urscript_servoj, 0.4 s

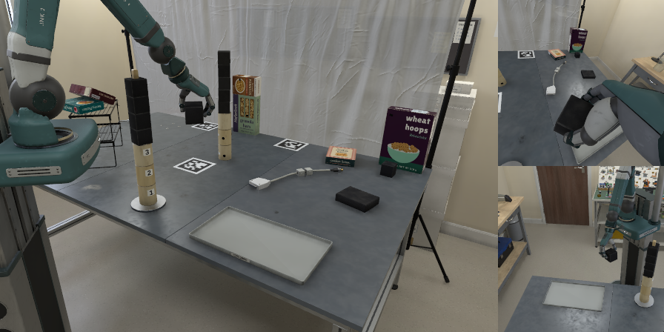R joints -32 6 133 5 44, 431 269 430, -13 41 -90, 99 -4 -16, 57, tips 14 9 125, 21 81 126, 4 82 125. Torso joints 819. Base. Camera 394 -917 730, 17 90 -39, 98 -18 1
servoj([-0.5517, 0.1097, 2.3227, 0.0934, 0.7594])
rq_move(102)
set_thumb([0.014, 0.009, 0.125])
set_index([0.021, 0.081, 0.126])
set_middle([0.004, 0.082, 0.125])
set_torso([0.819])
set_base([0.000, 0.000, 0.0000])

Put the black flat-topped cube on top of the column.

servoj([-0.7326, -0.0496, 2.2626, 0.3102, 0.7551])
rq_move(141)
set_thumb([0.015, 0.014, 0.125])
set_index([0.021, 0.079, 0.125])
set_middle([0.004, 0.080, 0.125])
set_base([0.000, 0.000, 0.0002])
